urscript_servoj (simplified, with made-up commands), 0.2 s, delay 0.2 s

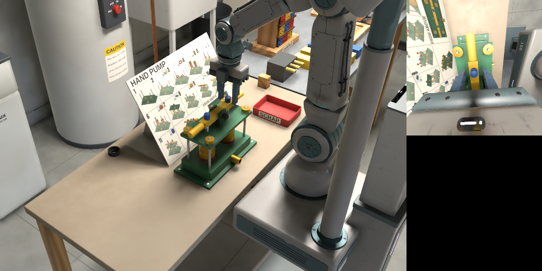R joints -5 -2 -11 131 -1 52 82, 380 -36 206, 0 0 -100, -100 -5 0, 40. Torso joints 506. Base. Camera -292 920 965, 49 -62 -61, -78 -63 0
servoj([-0.0911, -0.0404, -0.1970, 2.2785, -0.0128, 0.9018, 1.4264])
rq_move(163)
set_torso([0.506])
set_base([0.000, 0.000, 0.0000])

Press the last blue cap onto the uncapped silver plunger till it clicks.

servoj([-0.0929, -0.1640, -0.1786, 2.1848, -0.0347, 1.1152, 1.4555])
rq_move(24)
set_base([0.000, 0.000, -0.0001])
